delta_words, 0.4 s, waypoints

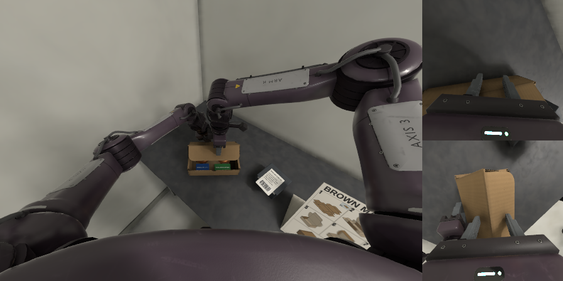R 32 521 357, 0 100 2, 0 2 -100, 57. L 18 645 485, 39 90 17, 92 -38 -8, 45. Base. Head 0 53. Camera 707, 0 80 60, 100 0 0

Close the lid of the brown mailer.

R right 1 down 37 near 2 tipaway 12 close 1 L right 1 away 1 tipaway 0 B500500500
